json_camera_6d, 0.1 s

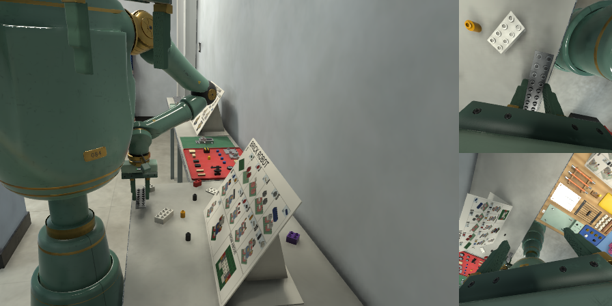R -131 -117 414, -6 94 34, -55 26 -79, 110. L -295 142 1082, -6 94 34, -97 3 -25, 31. Base. Camera 567, 6 -94 -34
{"right": {"position": [-0.131, -0.117, 0.414], "rotation": [0.830, 0.236, -0.506, -0.555, 0.256, -0.792], "gripper": 0.110}, "left": {"position": [-0.295, 0.142, 1.082], "rotation": [0.248, 0.344, -0.906, -0.967, 0.034, -0.252], "gripper": 0.031}, "base": [0.000, 0.000, 0.000]}

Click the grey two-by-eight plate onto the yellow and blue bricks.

{"right": {"position": [-0.131, -0.117, 0.414], "rotation": [0.830, 0.236, -0.506, -0.555, 0.255, -0.792], "gripper": 0.110}, "left": {"position": [-0.291, 0.138, 1.082], "rotation": [0.250, 0.343, -0.905, -0.967, 0.035, -0.254], "gripper": 0.021}, "base": [0.000, 0.000, 0.000]}
